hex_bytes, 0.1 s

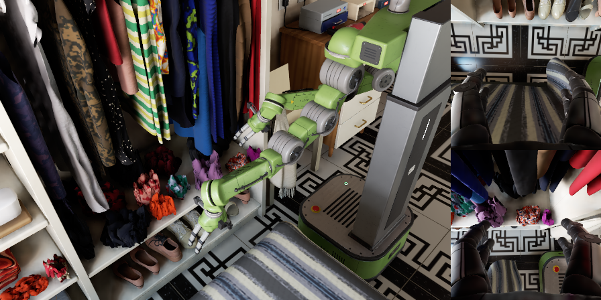R 60 1002 1309, -35 85 39, 75 0 67, 119, tips 18 -68 147, 18 67 147, -18 67 147, -18 -67 147. L -101 1072 830, -13 98 14, 75 0 67, 126, tips 18 74 147, 18 -74 147, -18 -74 147, -18 74 147. Camera 1262, -3 64 77, 100 5 0

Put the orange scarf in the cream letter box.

7CC7FD8588008008000F48008008008008008008008008008008008007EB7FF86B800800800000800800800800800800800800800800800800
